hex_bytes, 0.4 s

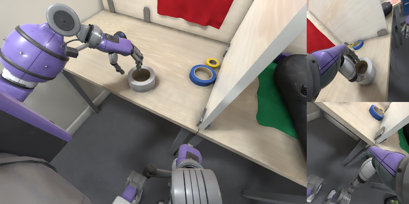R 80 463 40, -11 97 -20, 46 23 86, 96, tips 15 -12 123, 21 106 124, 4 106 125, -13 107 122. L -88 334 353, 17 99 3, -97 17 -20, 46, tips 15 -16 124, 21 -77 126, 4 -77 125, -13 -78 122. Camera 435, 0 85 53, 100 0 0

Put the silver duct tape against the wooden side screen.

7FF80180080080080100080080080080080080080080080080080080080D8B5A77800800801844800800800800800800800800800800800800
